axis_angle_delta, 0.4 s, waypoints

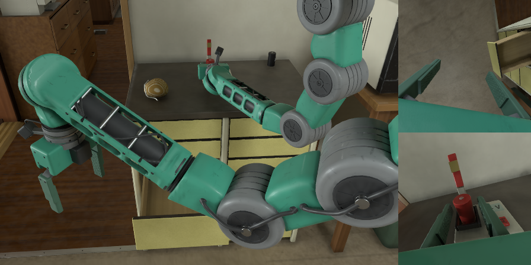R 202 -813 401, 1 -99 -17, -100 -1 0, 54. L 545 -38 468, 1 -8 -100, -58 -81 6, 104. Base. Camera 341 516 953, -6 -83 -55, -100 7 0

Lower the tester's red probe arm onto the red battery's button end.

right position: 0.0 -0.1 5.3; rotation: 1.00 0.02 -0.01 22.2
left position: 0.0 0.0 0.0
base: 0.0 0.0 0.0
